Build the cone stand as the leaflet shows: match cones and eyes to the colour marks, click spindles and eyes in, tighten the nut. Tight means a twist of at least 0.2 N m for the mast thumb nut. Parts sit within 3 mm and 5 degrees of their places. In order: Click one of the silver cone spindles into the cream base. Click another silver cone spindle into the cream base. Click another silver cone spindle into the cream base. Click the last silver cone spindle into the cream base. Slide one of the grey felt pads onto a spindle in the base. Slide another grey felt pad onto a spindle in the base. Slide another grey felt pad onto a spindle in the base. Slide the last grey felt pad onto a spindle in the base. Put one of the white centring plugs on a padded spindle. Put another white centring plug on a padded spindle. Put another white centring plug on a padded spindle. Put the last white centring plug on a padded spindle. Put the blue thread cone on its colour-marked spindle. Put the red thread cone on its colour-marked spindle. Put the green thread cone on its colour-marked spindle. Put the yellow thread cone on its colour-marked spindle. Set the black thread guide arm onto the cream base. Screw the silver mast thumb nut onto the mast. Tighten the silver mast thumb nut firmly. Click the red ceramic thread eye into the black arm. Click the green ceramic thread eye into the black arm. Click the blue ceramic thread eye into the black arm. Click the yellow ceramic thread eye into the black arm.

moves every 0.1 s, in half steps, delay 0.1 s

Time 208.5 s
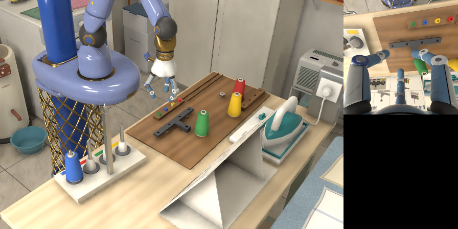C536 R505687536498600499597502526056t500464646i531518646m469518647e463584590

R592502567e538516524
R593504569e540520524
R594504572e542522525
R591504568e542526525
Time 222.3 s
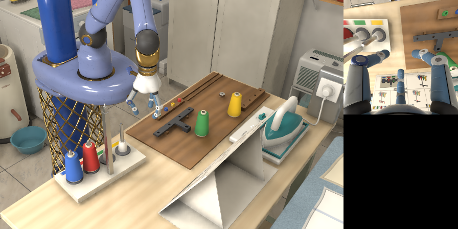C536 R492688510498600499597502526056t500464646i531518646m469518647e473591580

R599504543e536518523
R600504546e534522522
R603506545e537524521
R603506545e538528517
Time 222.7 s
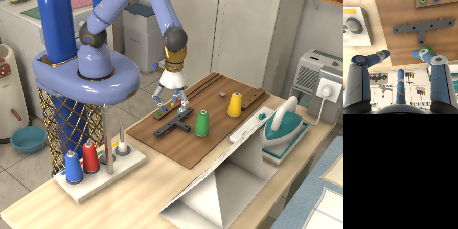C536 R513689519498600499597502526056t500464646i531518646m469518647e481595585

R603504545e539530515
R595508542e538532513
R577524533e536532508
R549540522e529528503
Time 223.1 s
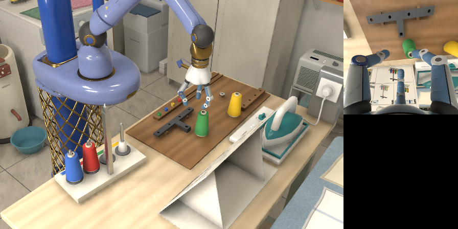C536 R532690528498600499597502526056t500464646i531518646m469518647e489601589

R523530511e516518502
hold
R500500500
hold
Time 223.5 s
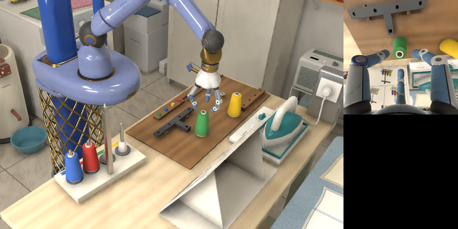C536 R541696532498600499597502526056t500464646i531518646m469518647e493606589

hold
hold
R496516499
R494534498
